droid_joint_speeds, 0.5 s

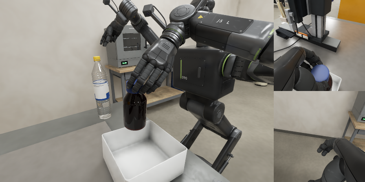R joints 163 40 -127 107 -89 111 -31, 438 -326 388, 52 -13 -84, -15 -99 7, 71, tips 15 4 124, 24 89 125, 6 89 125, -10 40 66, -21 39 59. L joints 107 42 -73 118 61 -101 126, 510 141 281, 42 -40 -81, -69 -73 1, 38, tips 15 -23 124, 22 -76 126, 4 -77 125, -13 -69 122, -27 -71 109. Torso joints 253. Camera 679 447 384, -46 -82 -35, -86 51 -5

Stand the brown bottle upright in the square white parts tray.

[-0.01, 0.00, 0.00, 0.01, 0.00, -0.01, 0.01, 0.27, 0.000, 0.000, 0.000, 0.000, 0.000, 0.000, 0.000, 0.000, 0.000, 0.000, 0.000, 0.000, 0.000, 0.000, 0.000, -0.10, 0.09, -0.04, 0.06, -0.10, 0.02, 0.06, 0.76, 0.000, 0.000, 0.000, 0.000, 0.000, 0.000, 0.000, 0.000, 0.000, 0.000, 0.000, 0.000, 0.000, 0.000, 0.000, 0.004]
